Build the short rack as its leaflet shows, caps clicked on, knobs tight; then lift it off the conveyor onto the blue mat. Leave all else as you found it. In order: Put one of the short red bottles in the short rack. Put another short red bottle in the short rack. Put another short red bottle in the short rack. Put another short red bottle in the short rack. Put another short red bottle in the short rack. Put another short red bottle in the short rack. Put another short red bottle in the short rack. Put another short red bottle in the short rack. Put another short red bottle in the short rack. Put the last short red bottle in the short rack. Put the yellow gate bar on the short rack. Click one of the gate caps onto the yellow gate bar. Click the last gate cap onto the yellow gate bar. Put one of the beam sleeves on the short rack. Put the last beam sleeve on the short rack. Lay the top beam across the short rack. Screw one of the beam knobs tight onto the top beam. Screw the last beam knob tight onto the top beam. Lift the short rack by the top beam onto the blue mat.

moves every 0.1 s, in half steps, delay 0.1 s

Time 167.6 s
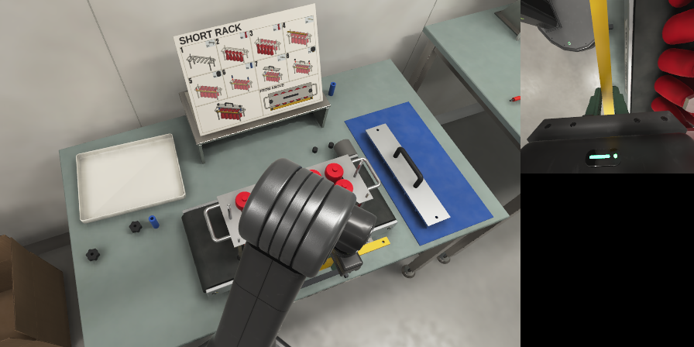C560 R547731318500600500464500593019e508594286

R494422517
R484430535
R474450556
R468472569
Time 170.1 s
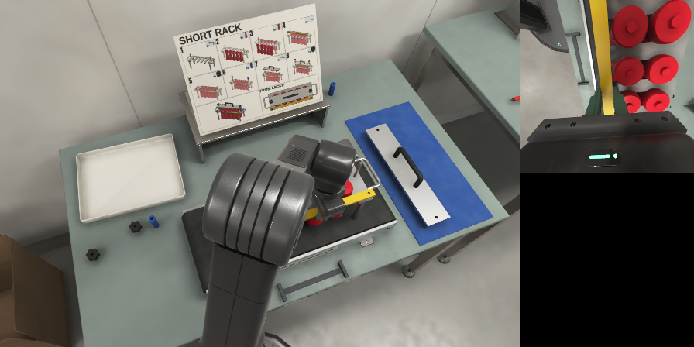C560 R537717344500600500464500593019e499594290

R498510498
R498510498
R500508498
hold
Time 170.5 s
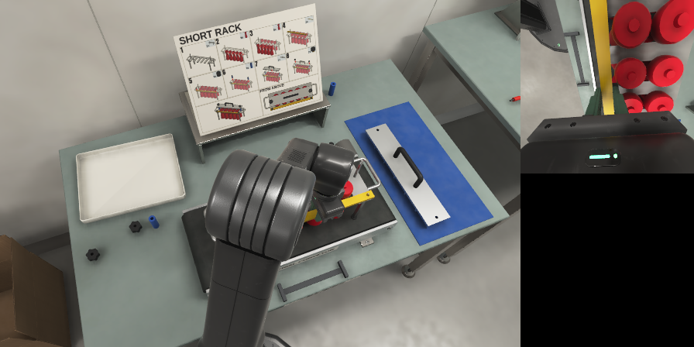C560 R537720344500600500464500593019e500595291

hold
R500502500500500500515
R500502500500500500507
hold
hold
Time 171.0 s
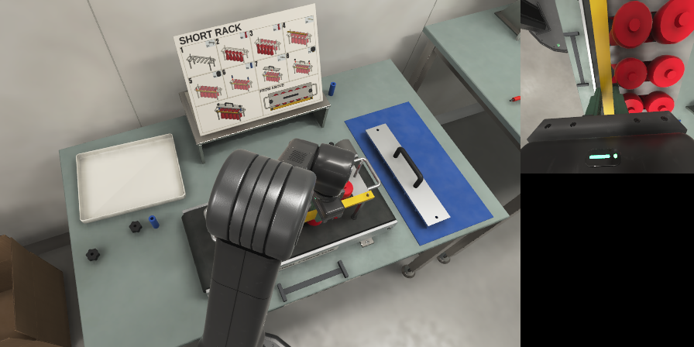C560 R537720344500600500464500593020e500595292

R498502498
hold
hold
hold
R498488496
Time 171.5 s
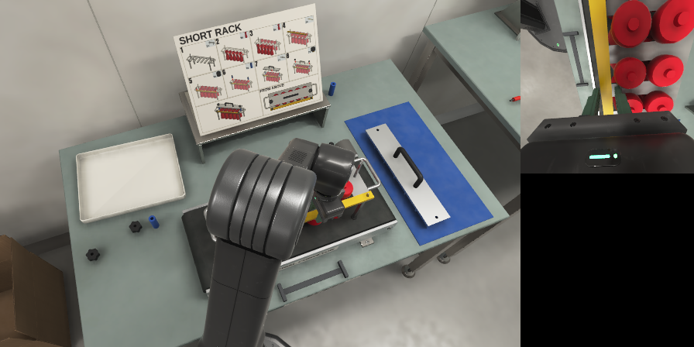C560 R537720345500600500464500593027e500595292

R498472496
R498450498
R498434500
R501420510
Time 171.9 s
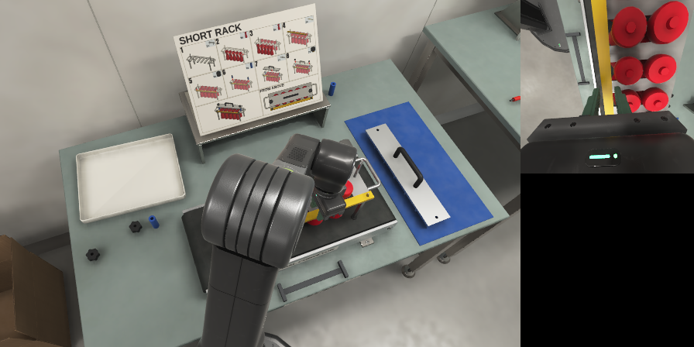C560 R537714344500600500464500593026e499593288

R504416519500498500500
R505438527500488500500
R505466531500478500500
R505484529498470500500
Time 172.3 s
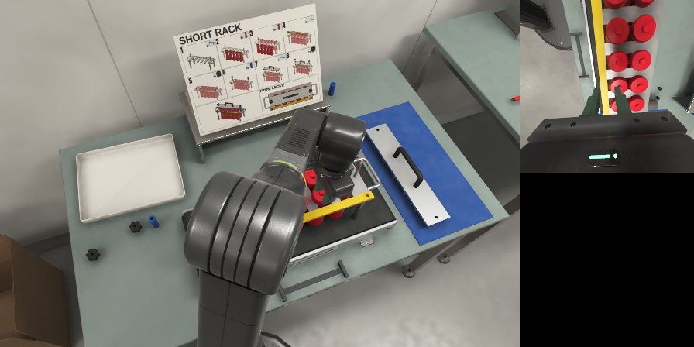C560 R538698348500600500461500592026e496590282

R503490526500466500500
R503494528500466500500
R505496531500466500500
R506498535500466500500
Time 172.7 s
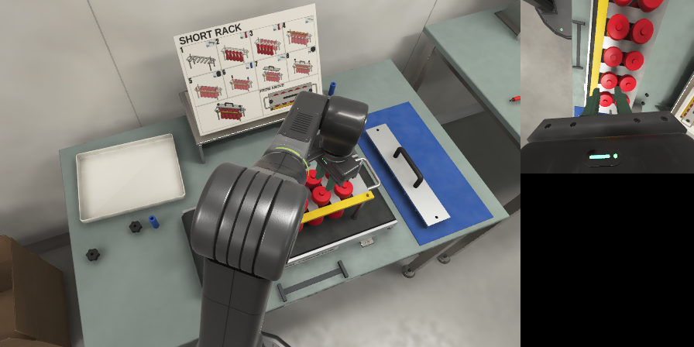C560 R539696355500600500440500580026e497592286

R508500539500466500500
R508500541502466500500
R506500541502468500500
R508498541500468500500
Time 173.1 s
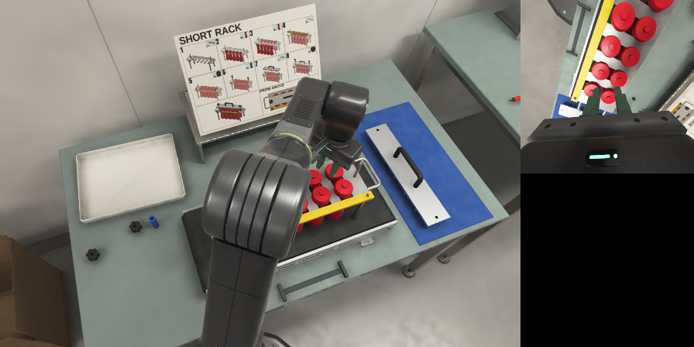C560 R541696364500600500421500562026e499595292

R508498539500466498500
R508500537500466500500
R506500539502466500500
R508502539502466500500
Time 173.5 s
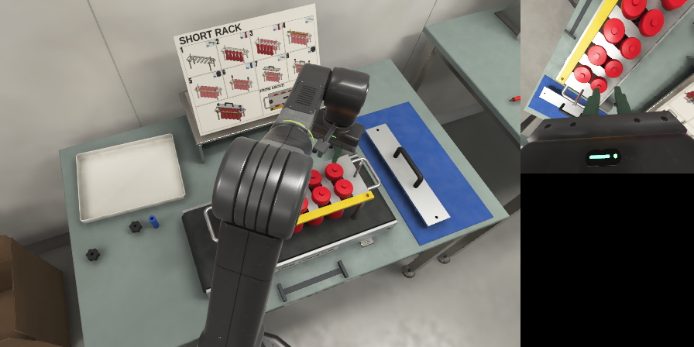C560 R543696373500600500408500540026e501599299

R508500541500466500500
R508500541500466500500
R506500541500466500500
R504498541500466500500
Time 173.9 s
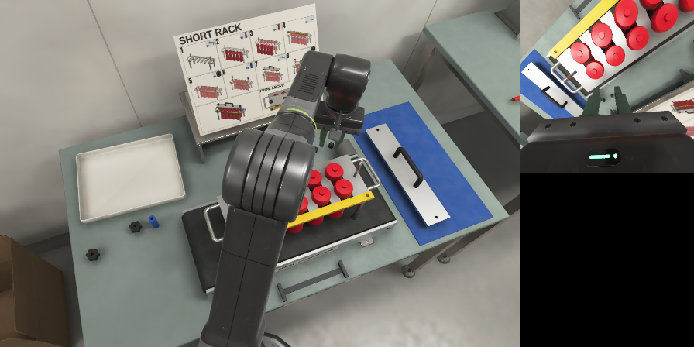C560 R544696382500600500401500514026e503604307

R504498541502466498500
R506500539502468498500
R506500537500470500500
R507500533500472500500
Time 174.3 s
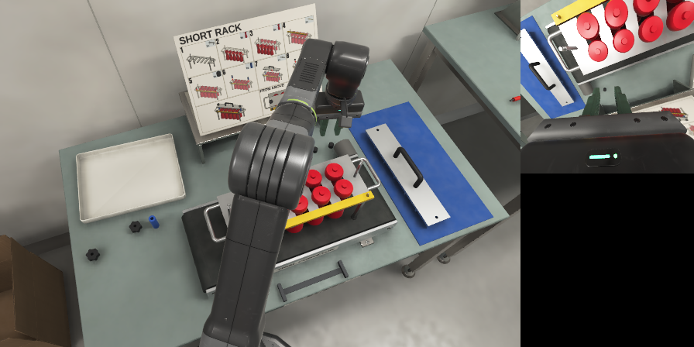C560 R545696392500600500401500489026e504610313

R507500529502476500500
R506500521502480500500
R504500515500484500500
R503498510500490500500
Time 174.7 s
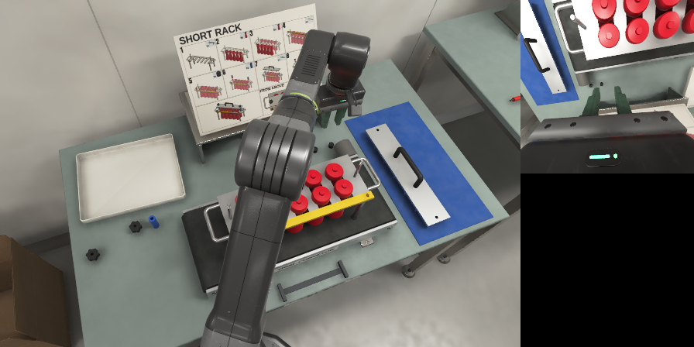C560 R547697399500600500405500470026e505615319

R501496506500494500500
hold
hold
hold
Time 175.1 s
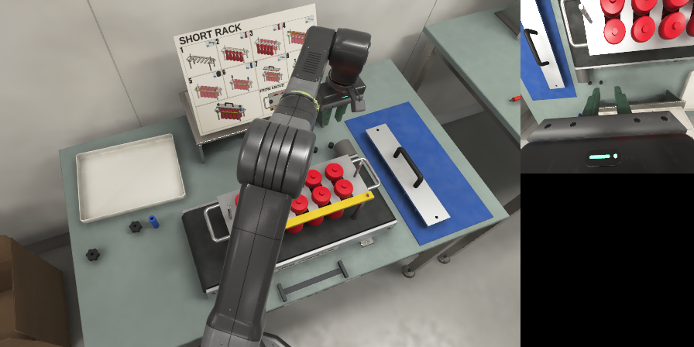C560 R547697401500600500406500465026e506617320

hold
hold
R498498496
hold
R498496496
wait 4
R498498496
R496498496 B500499500
R494498495 B500498500
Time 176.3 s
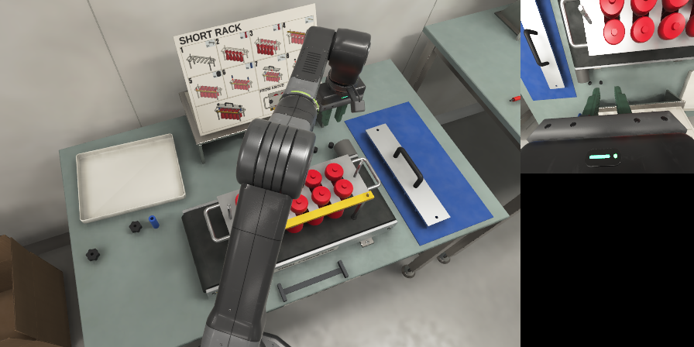C560 R547697400500600500406500465026e506617320

R494498495 B499497500
R494498495 B499497500
R492498495 B499497500
R490498495 B500496500
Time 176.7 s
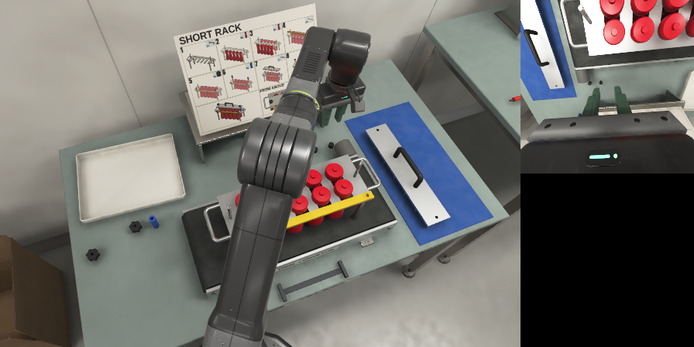C560 R547697400500600500406500465026e506616320

R490498495 B500495500
R490498495 B499495500
R489498493 B499495500
R489496491 B499495500
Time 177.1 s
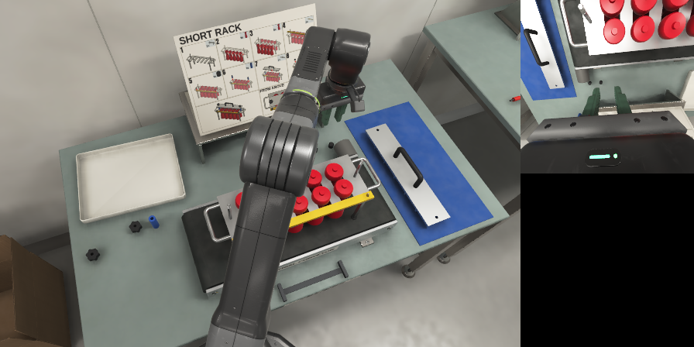C560 R547697401500600500406500465026e507615320

R489498493 B499494500
R487498493 B499493500
R487498493 B499492500
R485498492 B498492500
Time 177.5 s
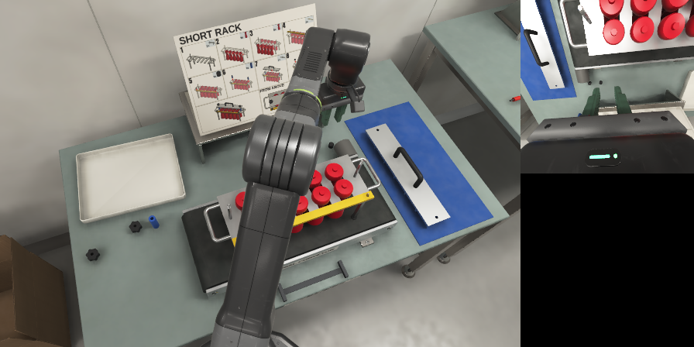C560 R547697400500600500406500465026e508614320

R483498492 B498492500
R481498490 B498492500
R481498492 B499491500
R483496492 B499491500
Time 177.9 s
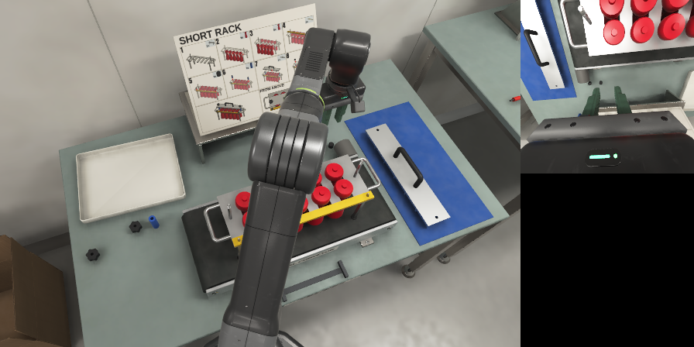C560 R547697400500600500406500465026e510612319

R483498490 B498490500
R479498488 B498490500
R479498490 B498489500
R477498491 B498489500
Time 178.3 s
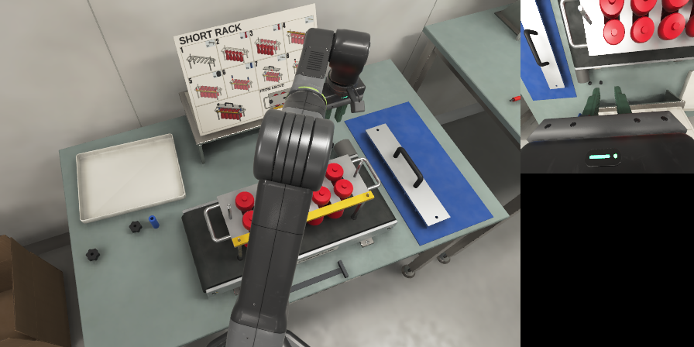C560 R547697400500600500406500465026e512610319

R477498489 B498489500
R477498487 B498488500
R475498489 B498487500
R475498489 B498487500
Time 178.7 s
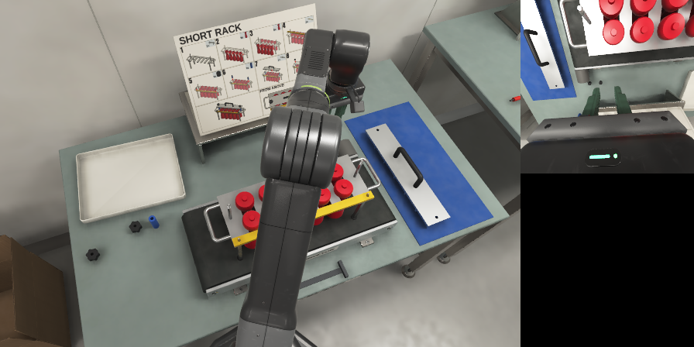C560 R547697400500600500406500465026e514608319

R475496487 B498487500
R473498487 B498487500
R473498487 B497487500
R473498487 B497486500
